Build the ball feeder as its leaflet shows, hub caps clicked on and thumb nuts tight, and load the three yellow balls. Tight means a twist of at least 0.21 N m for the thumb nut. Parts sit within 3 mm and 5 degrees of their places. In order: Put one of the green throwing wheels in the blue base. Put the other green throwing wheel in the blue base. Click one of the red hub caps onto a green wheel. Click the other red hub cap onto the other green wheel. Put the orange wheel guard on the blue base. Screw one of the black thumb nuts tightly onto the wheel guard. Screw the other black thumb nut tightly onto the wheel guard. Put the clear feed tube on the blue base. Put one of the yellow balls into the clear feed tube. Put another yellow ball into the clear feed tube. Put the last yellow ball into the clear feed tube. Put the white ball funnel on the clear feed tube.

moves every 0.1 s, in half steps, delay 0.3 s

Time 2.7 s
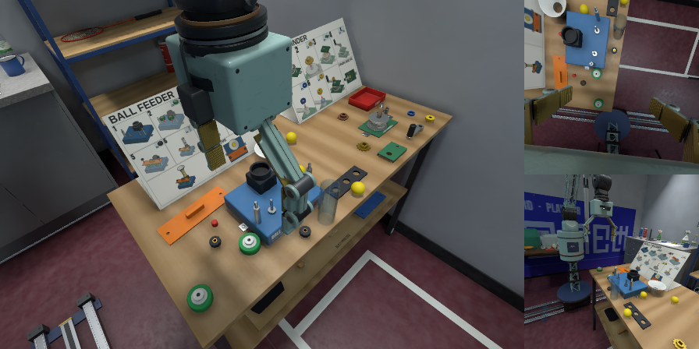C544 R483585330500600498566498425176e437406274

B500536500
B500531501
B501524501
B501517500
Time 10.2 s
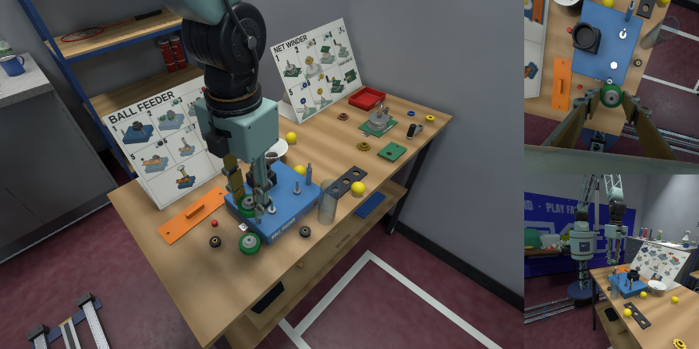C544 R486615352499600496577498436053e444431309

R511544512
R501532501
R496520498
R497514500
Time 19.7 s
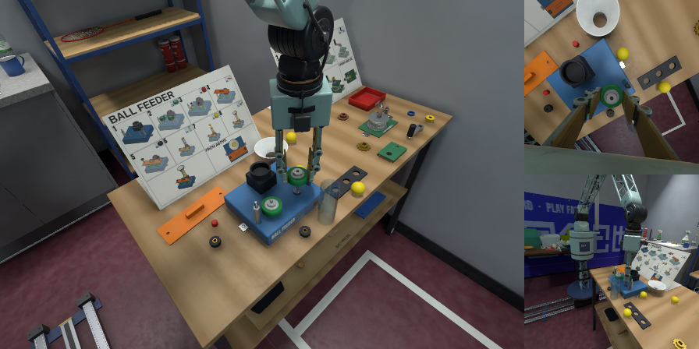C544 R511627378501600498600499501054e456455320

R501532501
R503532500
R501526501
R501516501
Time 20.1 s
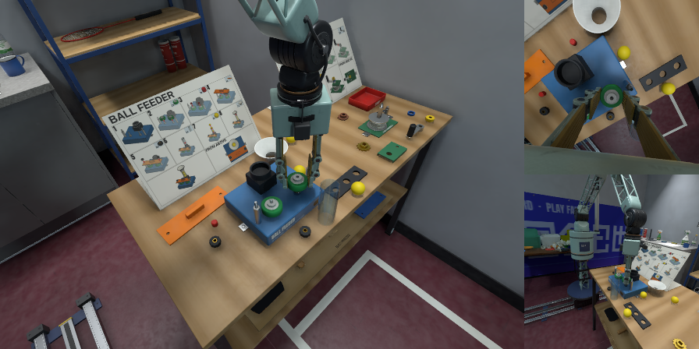C544 R511633378501600498600499501054e458459322

R501508499
R501506499
hold
hold
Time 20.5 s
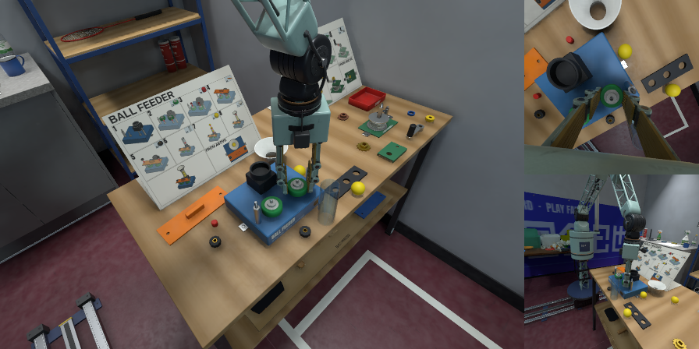C544 R511637378501600499600499501054e459461323

R501502499500500500515
R501502499500500500513
hold
hold
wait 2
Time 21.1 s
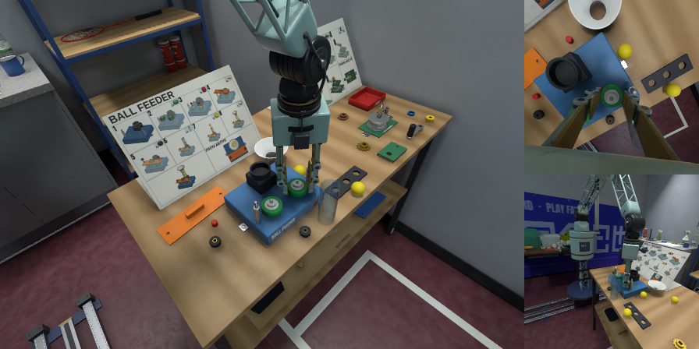C544 R511637378501600499600499501058e459462323

R500490500
R500470500
R499442501
R499416501
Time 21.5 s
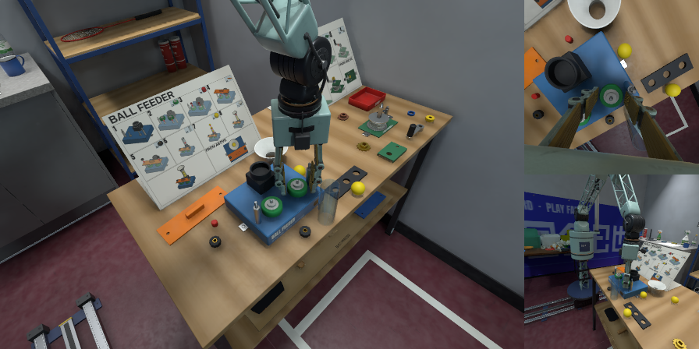C544 R512637378501600499600499501067e459461323

R490406507
R478406518
R459436538
R437484556
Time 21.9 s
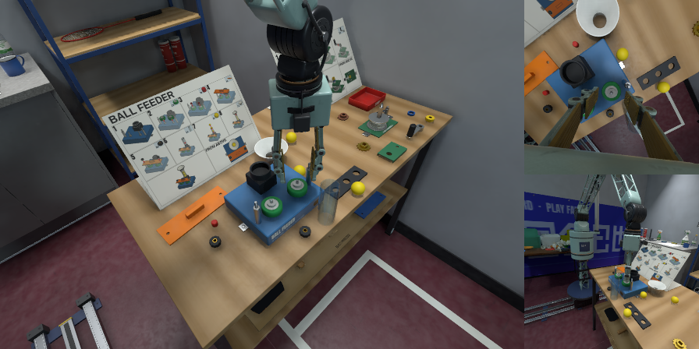C544 R511621378502600499600498501067e454450318

R427524565
R427544565
R430546563
R433546563
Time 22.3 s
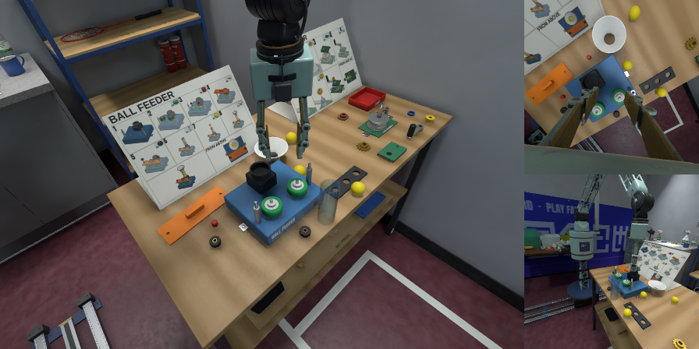C544 R499615389502600499600498501067e445446323

R433546560
R437548556
R450550544
R472548526
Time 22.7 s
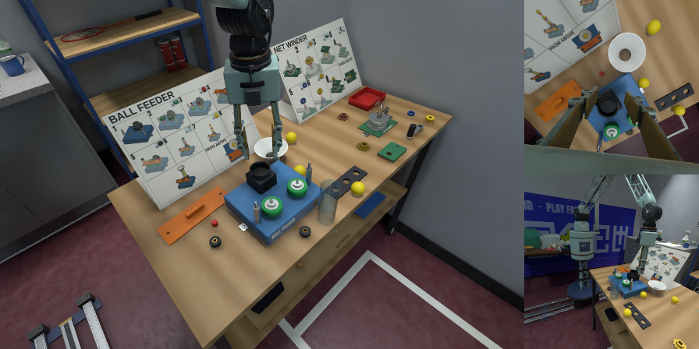C544 R484625403502600498600498501067e437454335

R488540511
R497530503
R499522501
R500516500
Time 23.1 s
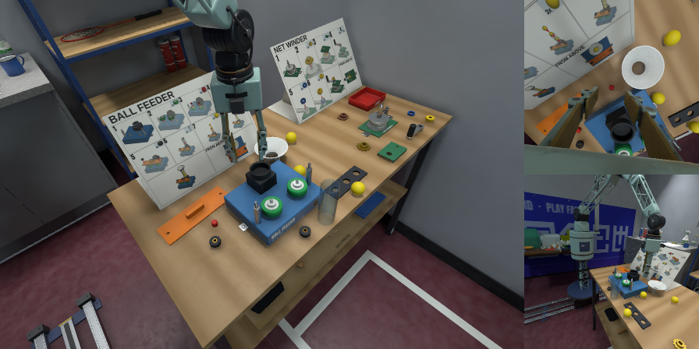C544 R477635409502600497600498501067e435462342

R500508500
R500502500
hold
hold
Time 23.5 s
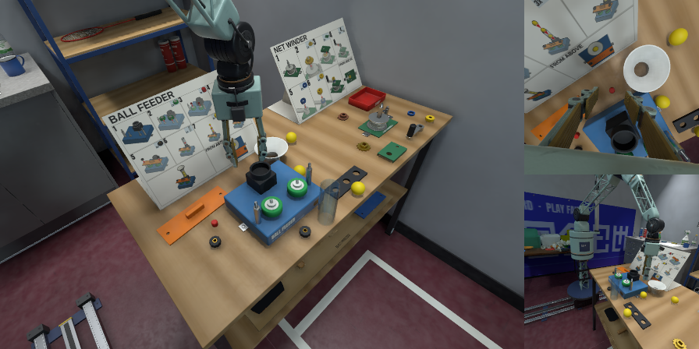C544 R476639409501600498600499502067e435464343

R500500500500500500461
hold
hold
hold
hold
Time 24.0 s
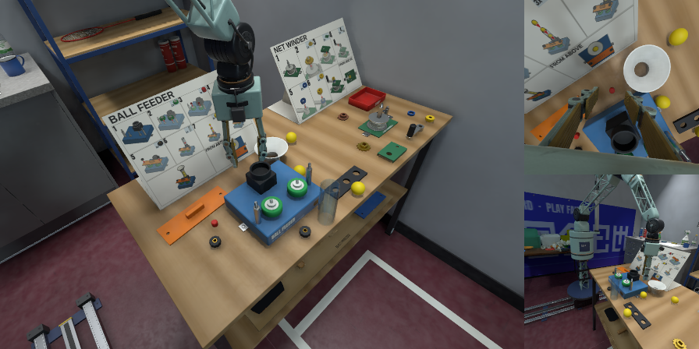C544 R476638409501600499600499501066e435464343

hold
hold
hold
R503510500
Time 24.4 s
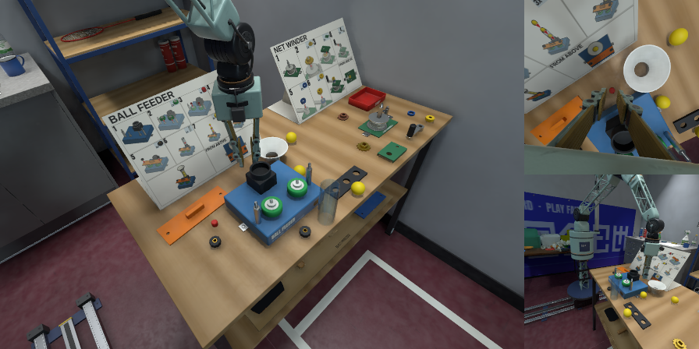C544 R476638409501600499600499501028e435464343

R504528499
R504542499
R501546501
R499542501
R500534500
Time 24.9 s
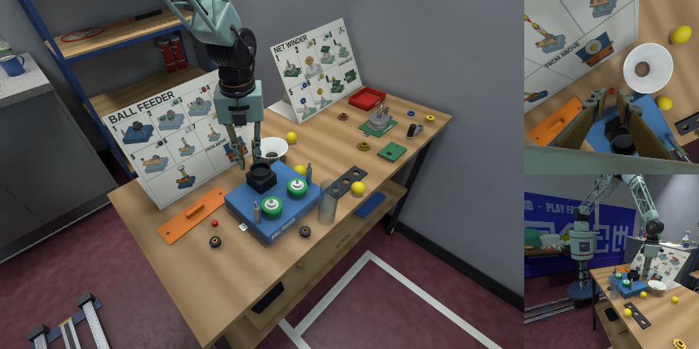C544 R477644409501600498600499501028e437468344

R500522497
R501514499
R500506500
R500502500
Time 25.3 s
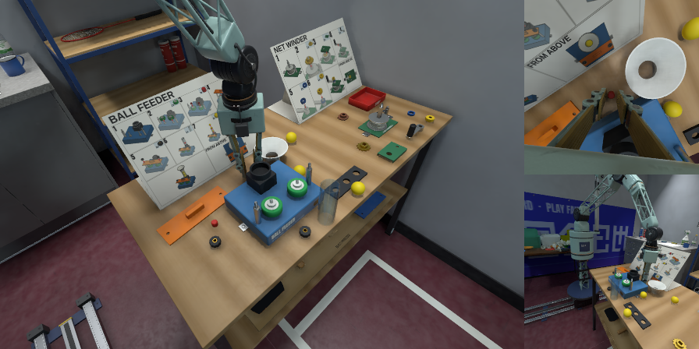C544 R477651409501600498600499502028e438474346

hold
hold
R500500500500500500481
hold
hold
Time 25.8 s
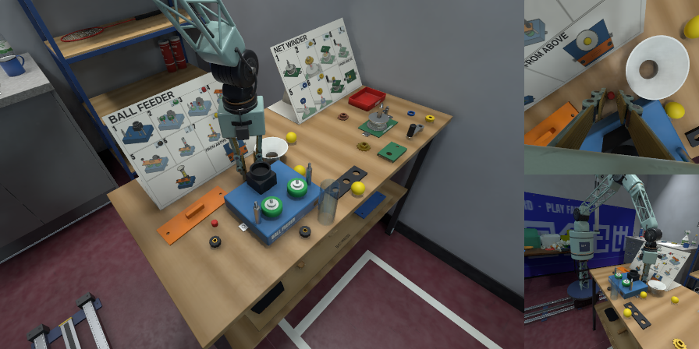C544 R477652409501600499600499501028e438474347

hold
hold
hold
R499488499
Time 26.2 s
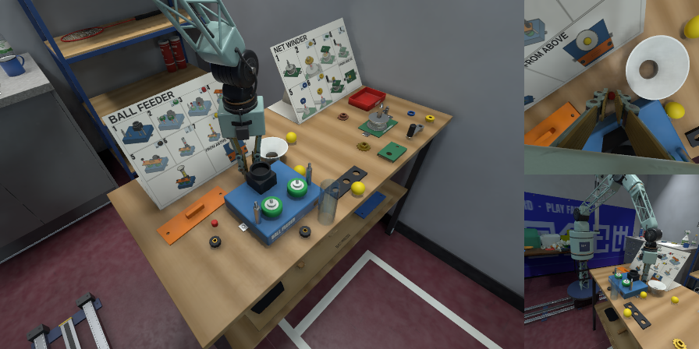C544 R477652409501600499600499501017e438474347

R497468500
R497436500
R499408499
R507392490499502501500
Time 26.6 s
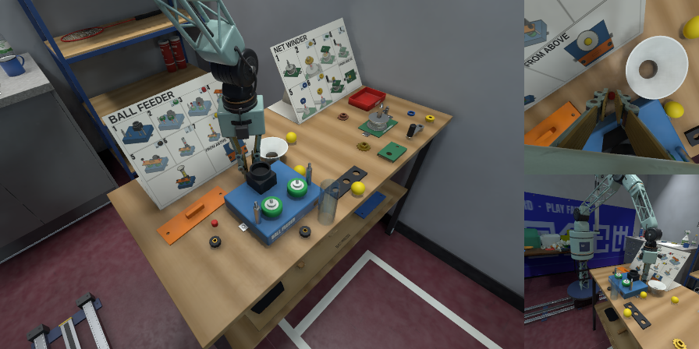C544 R477649409502600499600498501016e438471346

R523394475499506501500
R547418459497514503500
R567446443497520503500
R582470432497522503500
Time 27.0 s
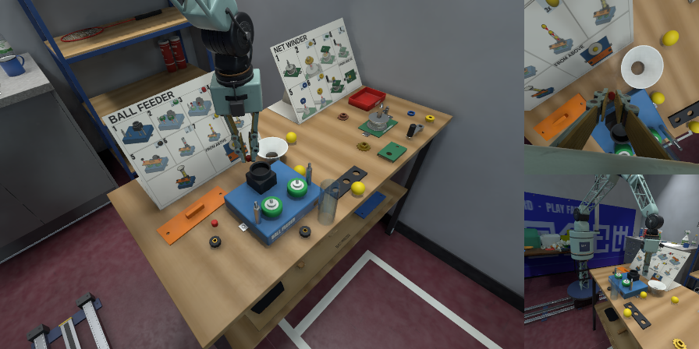C544 R479628407503600500600497499016e435455338

R585478427499524501500
R583484425499524499500
R579490426499522499500
R566504439497520497500
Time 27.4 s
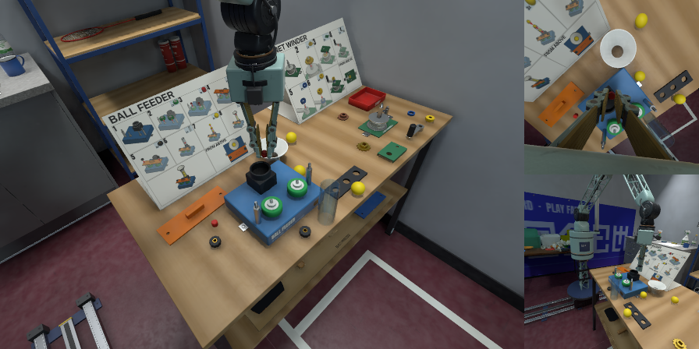C544 R495619393501600499599499483016e444449326

R547522456496514498500
R526534475497508497500
R512534489
R504526496
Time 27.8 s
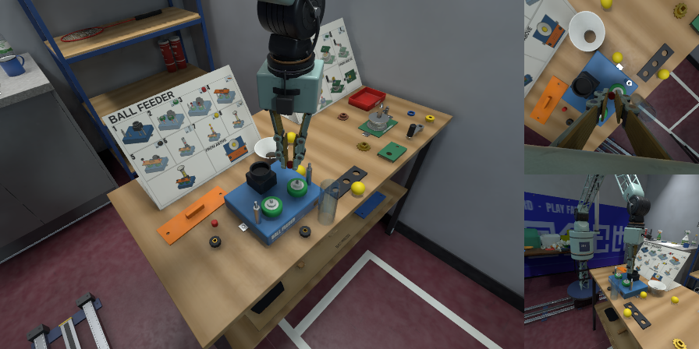C544 R510619379500600499595500469016e453449319

R500516500
R497510500
hold
hold
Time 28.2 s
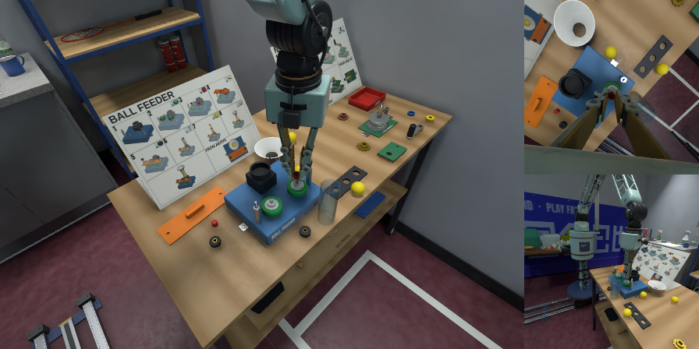C544 R511625378501600498595498468016e455453320

hold
R501504501
R504508502
R503512500
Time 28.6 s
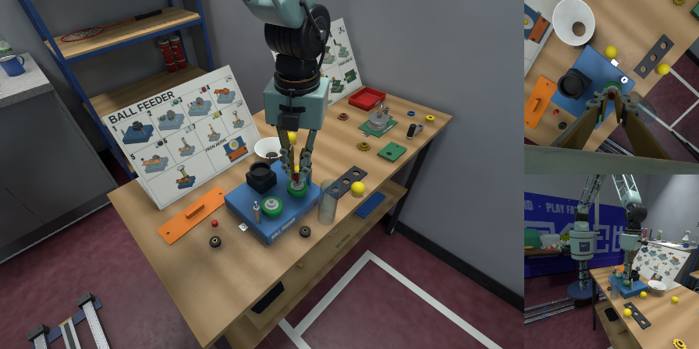C544 R511626378502600498595498468016e455453320

R500512500
R500514500
R500514500
R499514499
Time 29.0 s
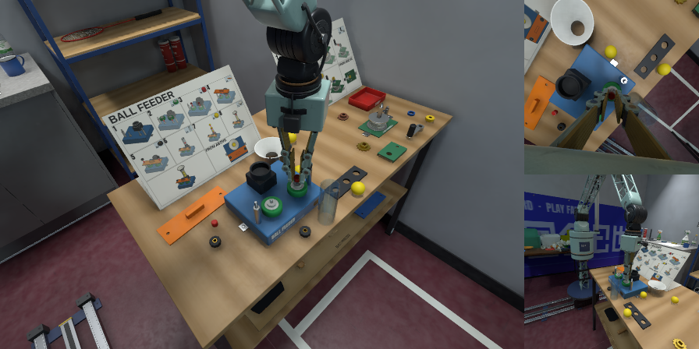C544 R511628378501600498595498468016e456455321

R499514499
R499514499
R499516499
hold
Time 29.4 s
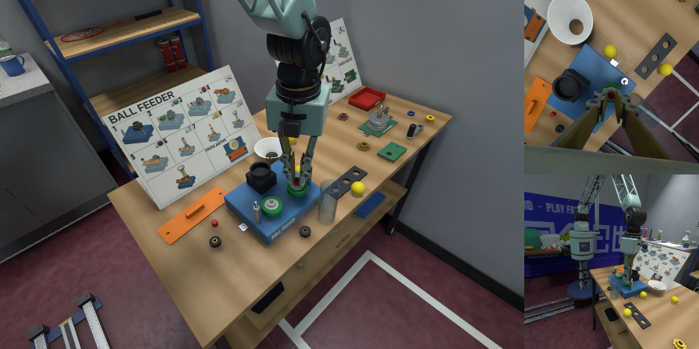C544 R511630378502600499595498468016e457456321

hold
R499510499
R500506500
R499502501
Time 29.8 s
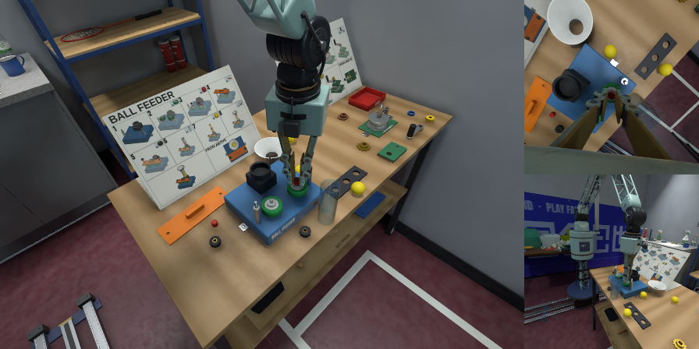C544 R511630378502600499595498468016e456456321

R499500501
R500498500
hold
hold
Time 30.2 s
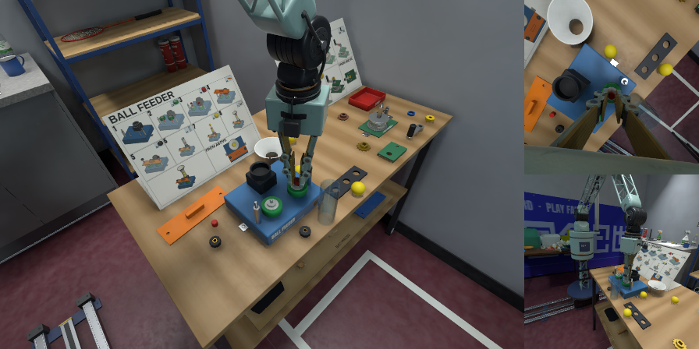C544 R511630378502600498595498468016e456456321

hold
hold
R500498500499500501516
hold
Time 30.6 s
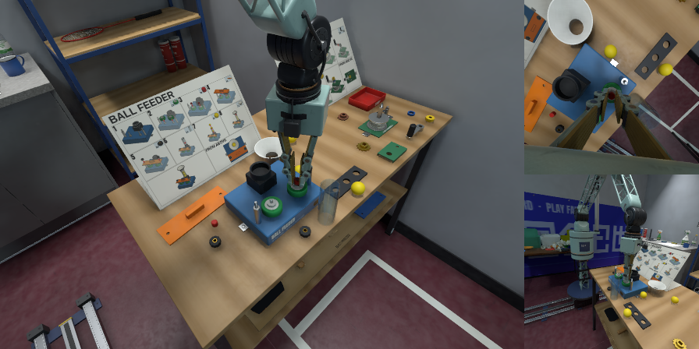C544 R511630378502600498595498468016e456456321

hold
hold
R500500500
hold
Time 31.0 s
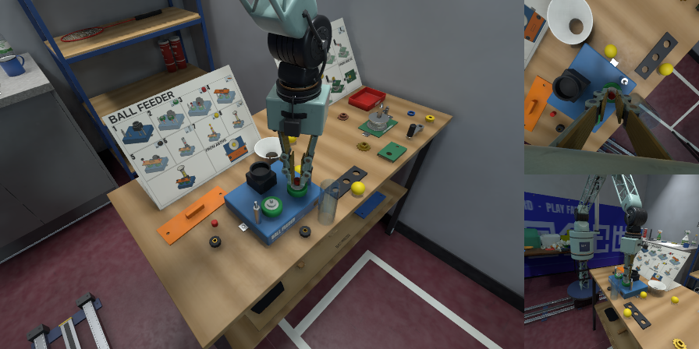C544 R511629378501600497595498468032e457456321

R500484500
R499460499
R478444494500504500500
R444446484500510500500
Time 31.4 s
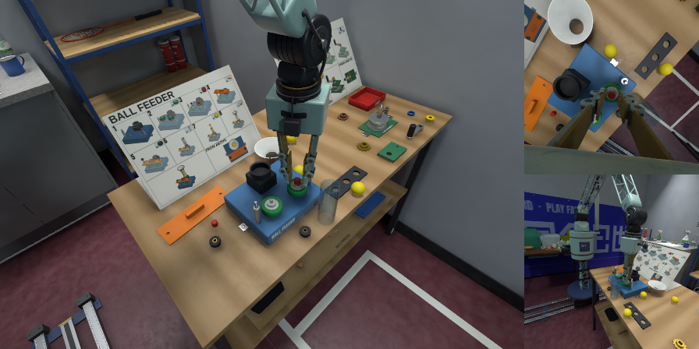C544 R511629378501600498595498468033e456455321

R417472479500514500500
R400506472500516500500
R396532471499518501500
R396540471498518504500
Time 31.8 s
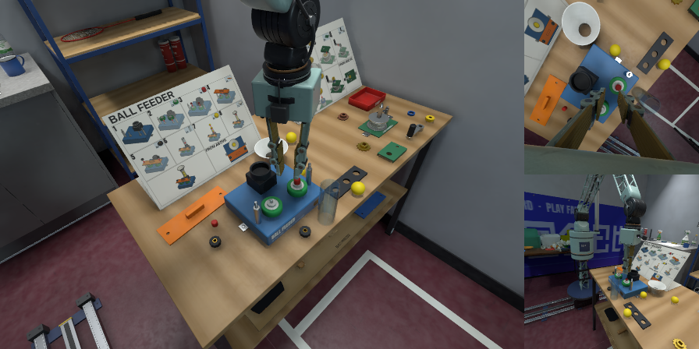C544 R501618375502600499592498462033e448443317

R398540472498518504500
R399546474498516504500
R402548477497516503500
R406550478497516503500
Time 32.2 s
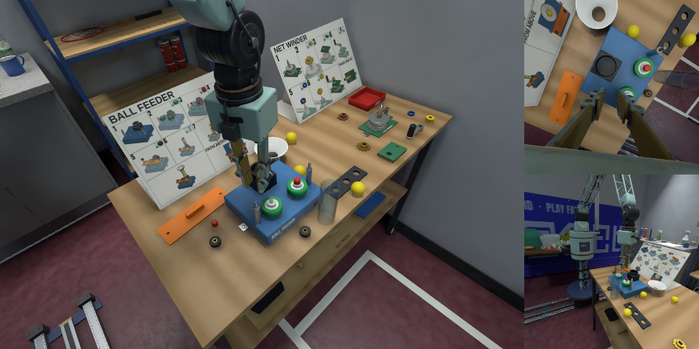C544 R479626369502600499586498449033e440439321

R417548482498514504500
R438546487500510503500
R462542492500506503500
R482536498
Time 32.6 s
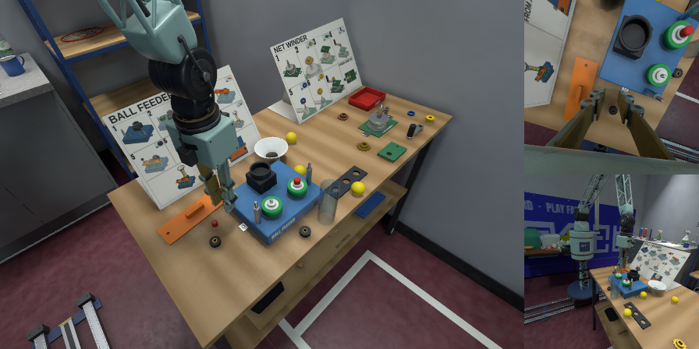C544 R458637364502600498580497439033e433442328

R497526500
R500518500
R501510501
hold
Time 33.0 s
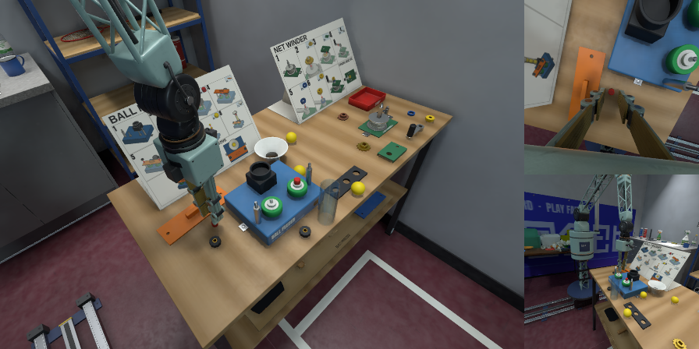C544 R453645363501600498578498437033e433447333

hold
hold
R499512499
R499526499
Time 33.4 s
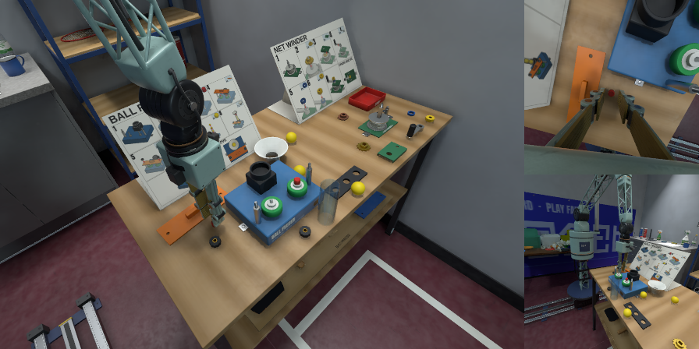C544 R453646363500600498578498437033e433448333

R500528500
R500522500
R500514500
R500510500
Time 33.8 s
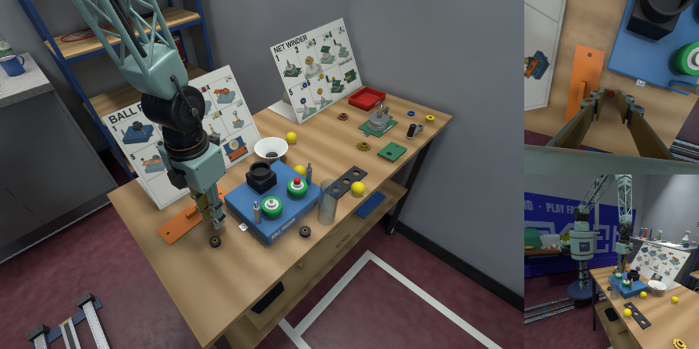C544 R453650363500600498578498437033e434452335

hold
R499502499
hold
R500500500
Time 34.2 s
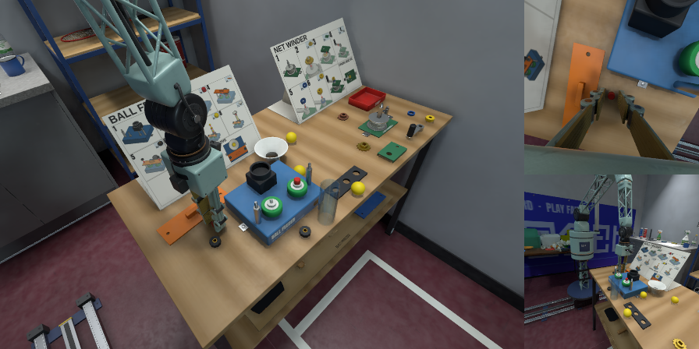C544 R453652363500600498578498437033e435454336

R500500500500500500476
R500500500
hold
hold
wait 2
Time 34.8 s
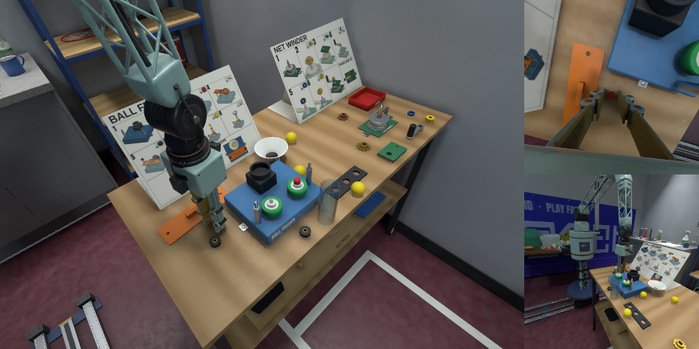C544 R453653363500600498578498437029e435454336

R500496500
R501478499
R507454499500502500500
R530432500
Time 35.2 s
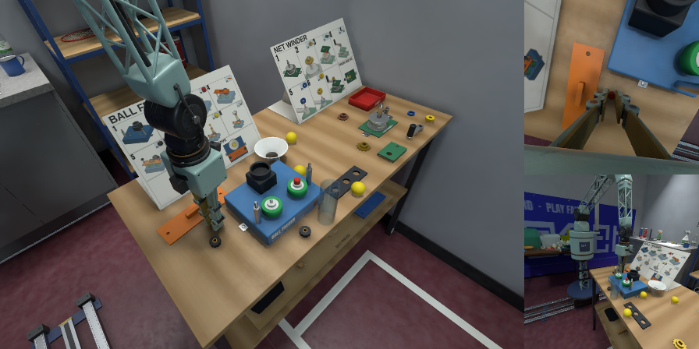C544 R453652363500600498578498437016e435453336

R555420500499504501500
R572414501
R575414501499504501500
R576418500499506499500
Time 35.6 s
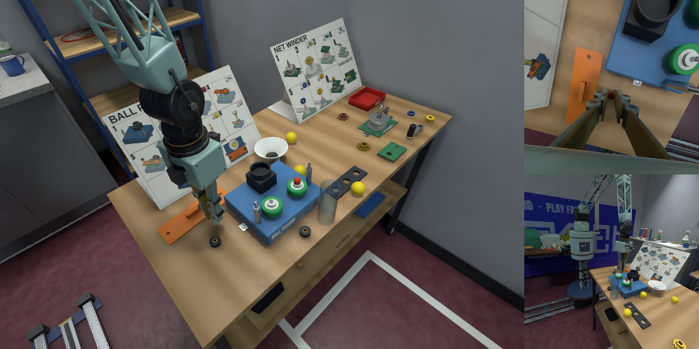C544 R457641363501600499577498436016e435443328

R579426500499506499500
R589448499499506499500
R596476498499506499500
R579512497
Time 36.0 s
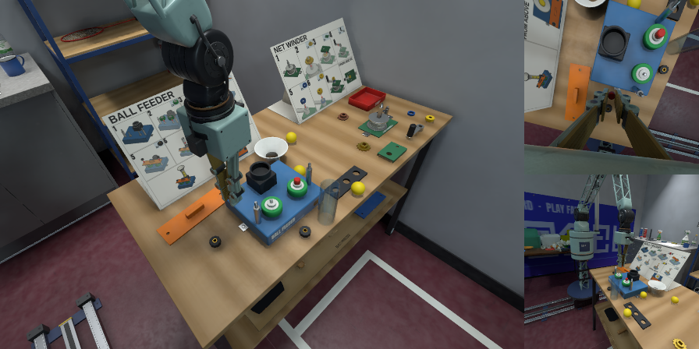C544 R473623362500600498575499433016e438433316

R554534496500502497500
R528538498
R511532500500502497500
R501520501
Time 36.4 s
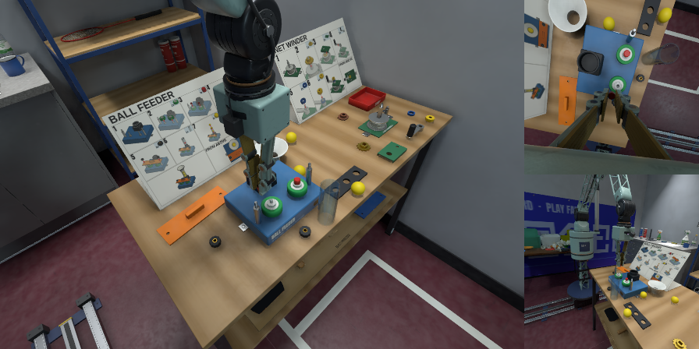C544 R491620362498600498573499431016e447438313

R499514501
hold
R500504500
hold
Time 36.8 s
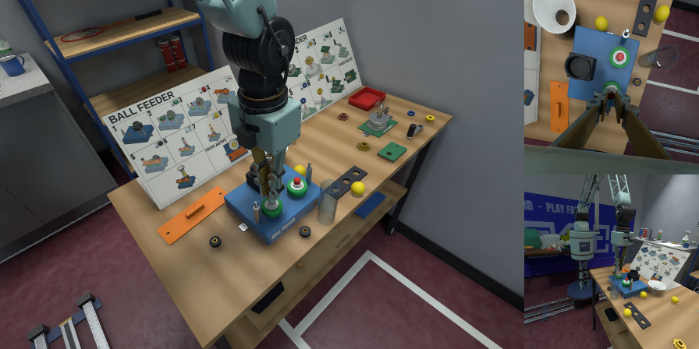C544 R494625362500600498572499430016e449442315

hold
R501502501
R501506501
R500510500
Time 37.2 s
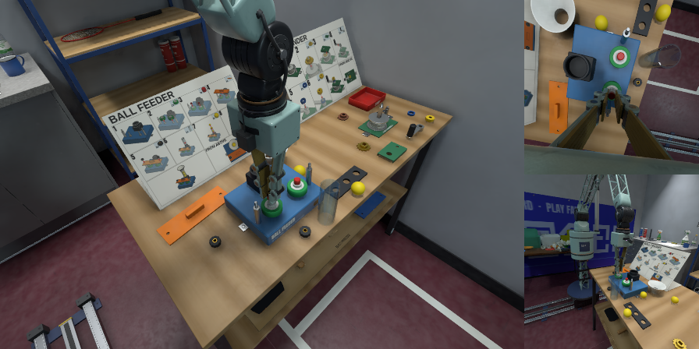C544 R494626362500600498572498430016e449442315

R501512499
R501514499501500499500
R500516500
R500516500
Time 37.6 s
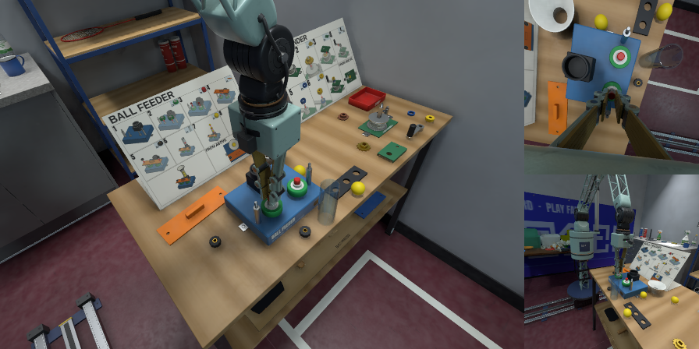C544 R494628362500600498572498430016e450443316

R500514500
R501514501
R503516500
hold
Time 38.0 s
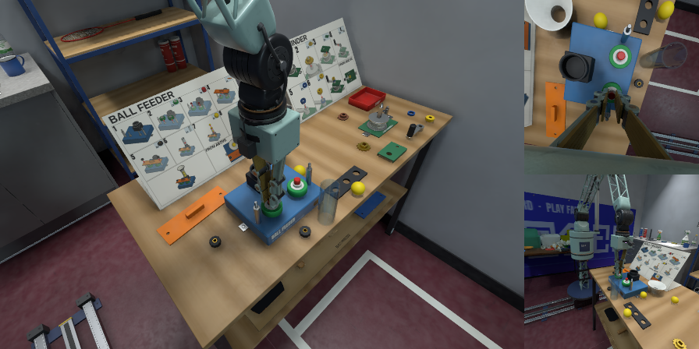C544 R494630362501600498572498430016e450445317

hold
R501512501
R501508501
R501504501
